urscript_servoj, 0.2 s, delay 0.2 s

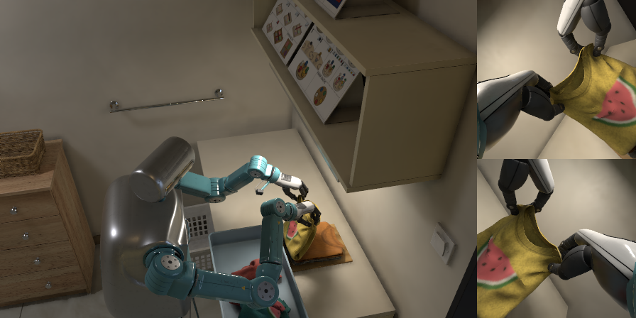R joints 73 12 -58 98 19 -82 42, 610 7 210, 35 0 -93, 88 34 33, 3, tips 16 40 123, 22 58 125, 4 58 125. L joints 51 18 -24 111 21 -86 11, 607 146 210, 35 0 -94, -88 34 -33, 0, tips 16 -42 122, 21 -58 124, 4 -57 124. Torso joints 265. Base. Camera 170 -1084 1378, 13 79 -60, 98 -18 -3
servoj([1.2785, 0.2044, -1.0188, 1.7075, 0.3329, -1.4269, 0.7354]) # right
rq_move(248) # right
set_thumb([0.016, 0.040, 0.123]) # right
set_index([0.022, 0.058, 0.125]) # right
set_middle([0.004, 0.058, 0.125]) # right
servoj([0.8981, 0.3085, -0.4111, 1.9402, 0.3582, -1.4943, 0.1969]) # left
rq_move(254) # left
set_thumb([0.016, -0.042, 0.122]) # left
set_index([0.021, -0.058, 0.124]) # left
set_middle([0.004, -0.057, 0.124]) # left
set_torso([0.265])
set_base([0.000, 0.000, 0.0000])

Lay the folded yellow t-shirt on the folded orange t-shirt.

servoj([1.2983, 0.1646, -1.0006, 1.5208, 0.3972, -1.3373, 0.6651]) # right
rq_move(255) # right
set_thumb([0.017, 0.052, 0.118]) # right
set_index([0.020, 0.050, 0.121]) # right
set_middle([0.004, 0.054, 0.122]) # right
servoj([0.9540, 0.2777, -0.4198, 1.7606, 0.3853, -1.4398, 0.1547]) # left
rq_move(255) # left
set_thumb([0.017, -0.051, 0.118]) # left
set_index([0.021, -0.050, 0.122]) # left
set_middle([0.004, -0.055, 0.123]) # left
